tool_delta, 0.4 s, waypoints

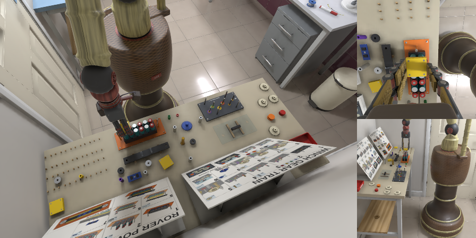R -201 657 323, -1 100 -1, -37 1 93, 45. Base. Camera 774, 2 88 48, 100 -2 0

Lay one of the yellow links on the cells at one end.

R498501517499499500491 B500500500
